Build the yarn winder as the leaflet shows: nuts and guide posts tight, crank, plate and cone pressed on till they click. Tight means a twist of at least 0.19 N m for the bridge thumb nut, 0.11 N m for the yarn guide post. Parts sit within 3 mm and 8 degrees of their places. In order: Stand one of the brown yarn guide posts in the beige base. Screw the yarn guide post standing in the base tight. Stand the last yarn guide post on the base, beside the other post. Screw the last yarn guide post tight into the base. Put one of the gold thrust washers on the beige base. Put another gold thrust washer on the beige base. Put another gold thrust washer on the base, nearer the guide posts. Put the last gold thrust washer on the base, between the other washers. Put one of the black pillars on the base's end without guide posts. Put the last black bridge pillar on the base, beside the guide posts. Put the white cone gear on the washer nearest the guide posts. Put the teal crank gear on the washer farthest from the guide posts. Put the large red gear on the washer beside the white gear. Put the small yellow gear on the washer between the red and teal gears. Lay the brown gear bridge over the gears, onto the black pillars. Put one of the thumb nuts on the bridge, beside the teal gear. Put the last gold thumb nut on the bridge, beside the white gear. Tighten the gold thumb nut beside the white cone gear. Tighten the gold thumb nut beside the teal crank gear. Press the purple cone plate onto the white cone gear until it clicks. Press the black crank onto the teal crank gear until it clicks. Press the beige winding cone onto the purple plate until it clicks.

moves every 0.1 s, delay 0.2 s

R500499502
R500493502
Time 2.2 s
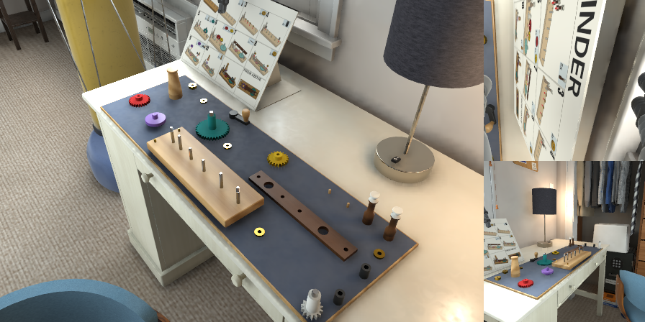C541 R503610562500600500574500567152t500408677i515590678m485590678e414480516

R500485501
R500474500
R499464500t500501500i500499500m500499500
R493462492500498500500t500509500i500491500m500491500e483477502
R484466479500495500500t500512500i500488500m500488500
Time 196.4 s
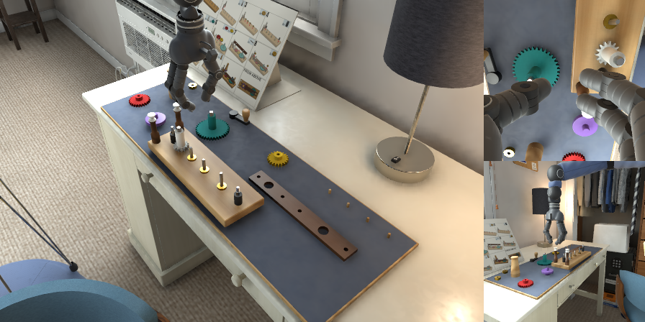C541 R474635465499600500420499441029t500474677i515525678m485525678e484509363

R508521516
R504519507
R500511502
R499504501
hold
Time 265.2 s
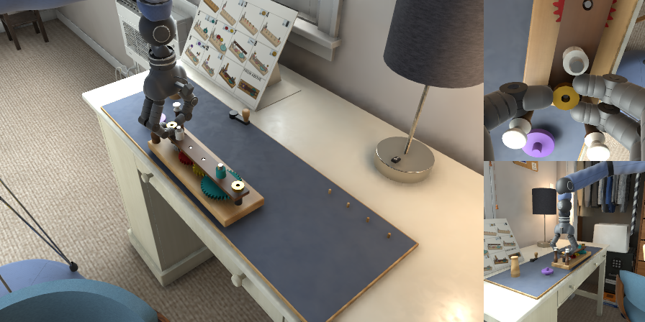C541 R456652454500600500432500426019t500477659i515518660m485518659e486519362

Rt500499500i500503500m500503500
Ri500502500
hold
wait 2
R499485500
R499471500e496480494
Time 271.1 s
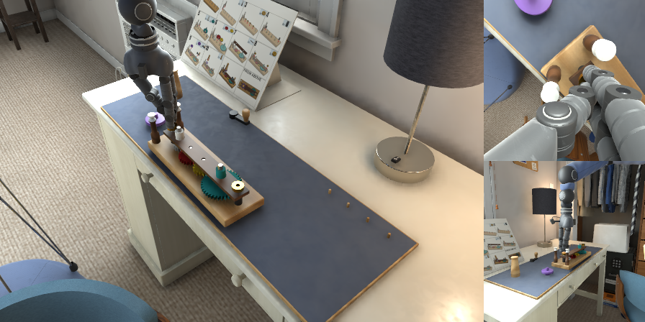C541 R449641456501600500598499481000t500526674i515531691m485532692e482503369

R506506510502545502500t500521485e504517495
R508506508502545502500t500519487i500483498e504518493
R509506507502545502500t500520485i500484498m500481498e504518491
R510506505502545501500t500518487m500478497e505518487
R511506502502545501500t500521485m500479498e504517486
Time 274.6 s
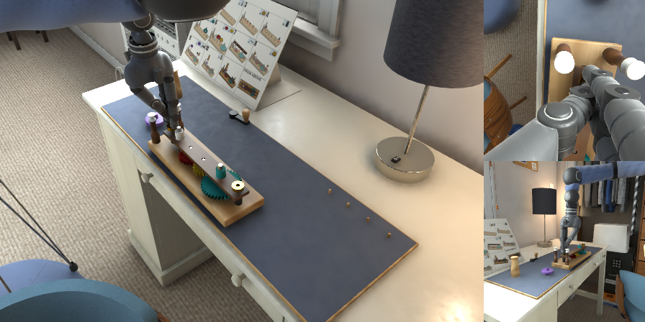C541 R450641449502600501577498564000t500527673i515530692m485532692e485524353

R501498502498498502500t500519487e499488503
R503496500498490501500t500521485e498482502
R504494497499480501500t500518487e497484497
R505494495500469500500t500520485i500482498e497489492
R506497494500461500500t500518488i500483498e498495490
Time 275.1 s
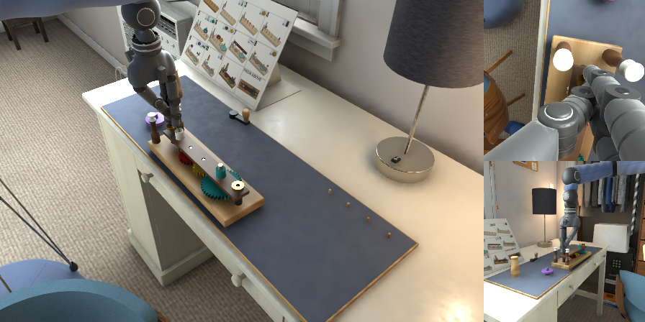C541 R451640449500600500566500575000t500528673i515531692m485533692e485517354

R509499496500457500500t500521485i500484498e498497493
R511499498500457500500t500519487i500485498e498497495
R510499500500456500500t500520485e499498495
R510499502500456500500t500518487i500483498e499496498
R510499503500457499500t500520485e499495501
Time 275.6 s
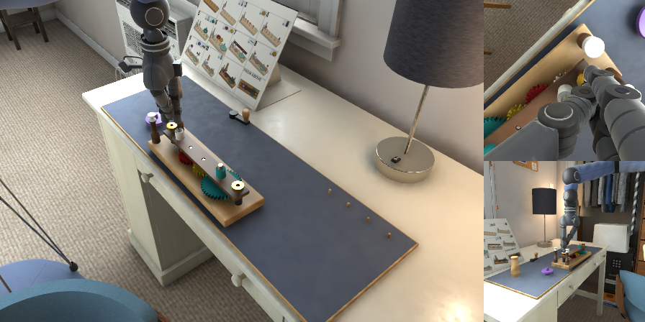C541 R456640447500600500503500600000t500528673i515532692m485533692e484514351

R509499505500457499500t500519487i500483498e499495504
R508498507500456500500t500521485e499495506
R507498508500456500500t500519487i500484498e500497505
R506499509500456499500t500520485e500496508
R504499510500457499500t500518487e500494510
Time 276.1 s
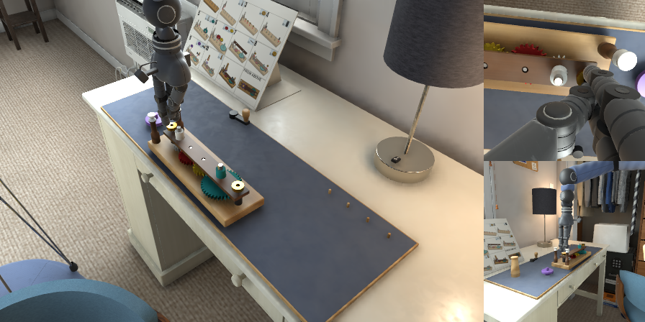C541 R461640449500600500429500570000t500528673i515531692m485533692e483511353

R502499511500457500500t500520486i500483498
R501498512500456500500t500519487i500482498e502503507
R499499512500456500500t500520485i500483498e502503507
R497499511500457499500t500517488i500483498e500497511
R495499511500457499500t500520486i500484498e499493513
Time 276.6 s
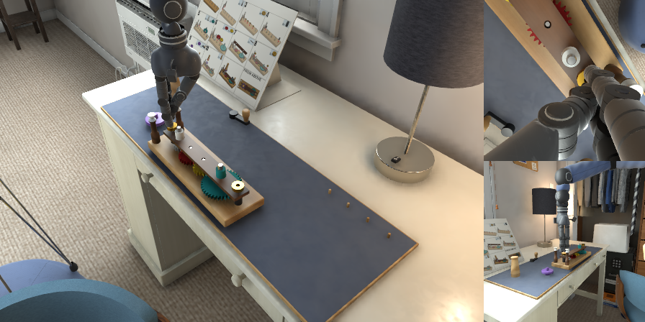C541 R464640455500600500400500496000t500528673i515532692m485533692e483509358

R493498511501456500500t500518487e499494510
R492499510500456500500t500520486i500484498e499493511
R491499508500456500500t500517488i500483498e499494511
R489499507500457500500t500519486e499494509
R489498505501457500500t500517488e498494507
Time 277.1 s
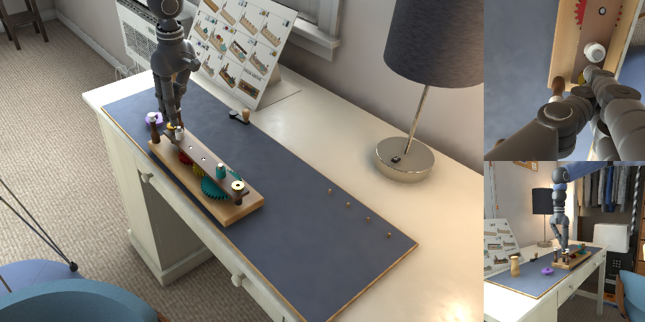C541 R461640460500600500435500424000t500528673i515531692m485533692e483505366

R488499503500457500500t500520486e498493507
R488499502500457500500t500518487e498493506
R487499500500456500500t500520486e498493504
R487498498500456500500t500517488e498493502
R488498496500456500500t500519486e498493500
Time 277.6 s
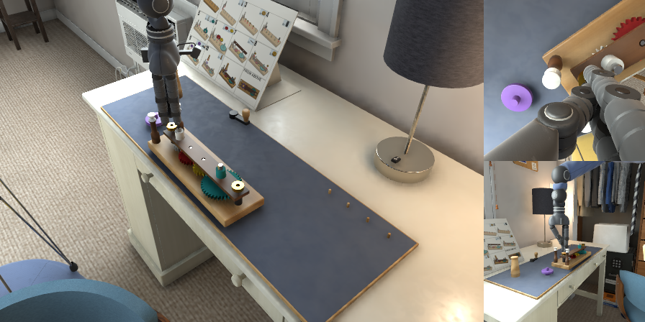C541 R456640462500600500510500400000t500528673i515532692m485533692e481500372

R489499495500457500500t500517488e498493499
R490499493500457500500t500520486e498493498
R492499492500456501500t500518487e498493496
R493498491500456501500t500519486
R494499489500457500500t500517488
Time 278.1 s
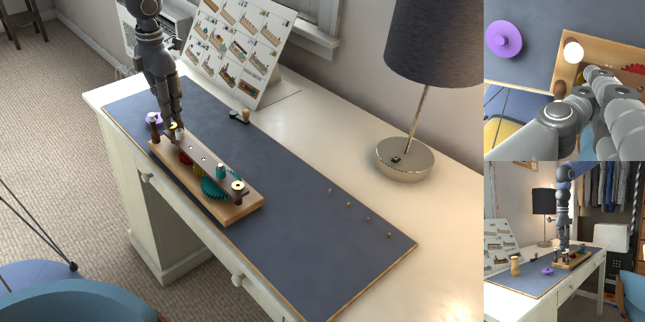C541 R450640459500600500584500446000t500528673i515532692m485533692e480494373

R496500489500457500500t500520486
R498501490500459500500t500518487e497495496
R499500494500474500500t500519486e498496497
Rt500516488
R498499500500499500500t500519486
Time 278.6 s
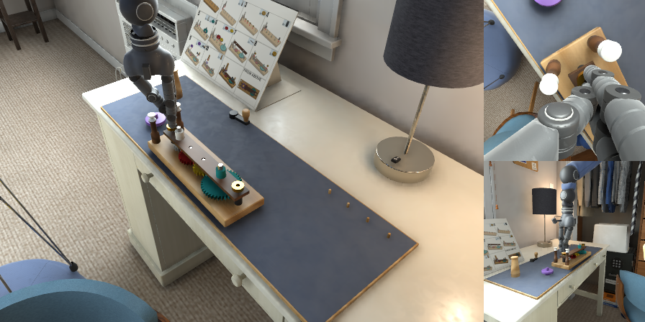C541 R449640453500600500599500511000t500528673i515532692m485533692e479491370

Rt500518487
Rt500521485
R498502501t500519487
R497506502500503500500t500520485
R497506506500518500500t500516489
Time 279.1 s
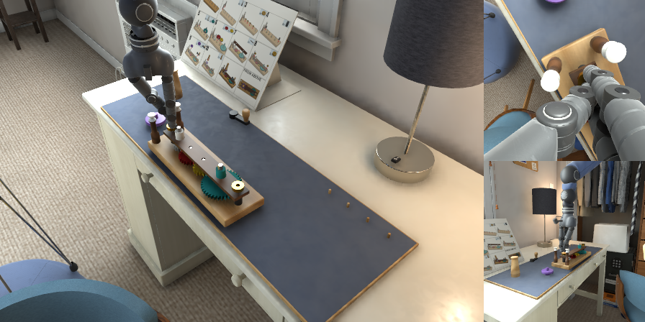C541 R449640453500600500599500514000t500528673i515531692m485533692e478491370

R498506510499535500500t500519486
R500506512499543501500t500517488m500486498e505516507
R502506512500545502500t500519486e504515504
R504506511501545502500t500518487m500487499e504515501
R506506510501545502500t500519486m500486499
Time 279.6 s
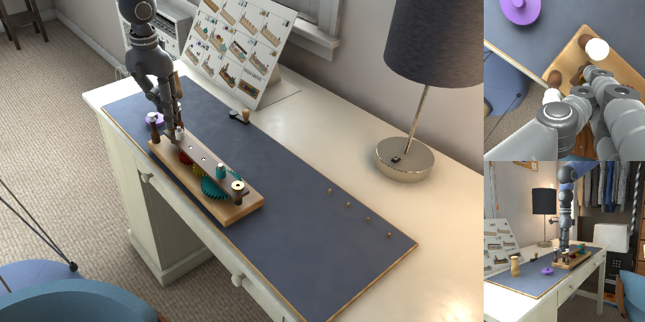C541 R449641457501600499593499464000t500528673i515531692m485534692e480494374

R507506509501545502500t500517487
R509506507502545501500t500519486m500486499
R510506505502545501500t500518487e505517491
R510506504502545501500t500520485i500484498e505515489
R511506501502545501500t500518487i500483498m500485498e506518484
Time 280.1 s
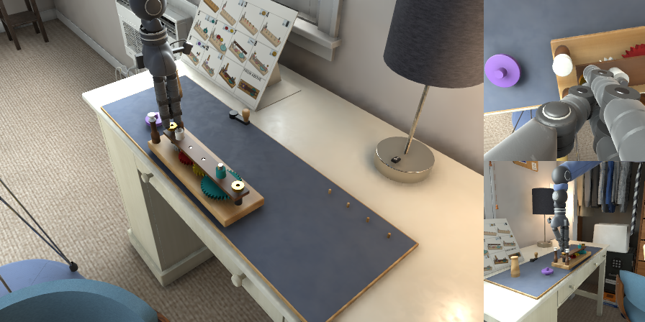C541 R454641462501600499529498404000t500528673i515531692m485534692e481500375

R510506499502545501500t500520485m500484498e506519482
R510506497502545501500t500518487m500485498e506519479
R510506495503546500500t500520486i500483498e505519478
R509506493502546499500t500518487i500484498m500485499e504516480
R507506492502545499500t500519486e504518479
